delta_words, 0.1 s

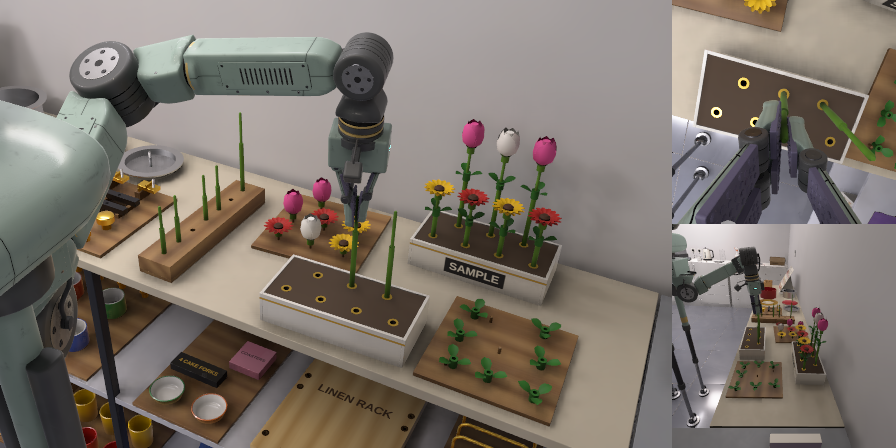R 56 592 937, 2 99 14, 99 0 -16, 4. Base. Camera 799, 2 55 83, 100 -4 0

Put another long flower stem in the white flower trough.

R down 6 tipaway 0 close 4
